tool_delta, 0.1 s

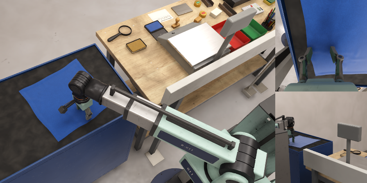R -118 1010 535, -1 100 0, -68 -1 73, 56. Base. Camera 1117, 10 83 55, 99 -12 0

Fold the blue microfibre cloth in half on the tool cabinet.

R499500505 B500500500
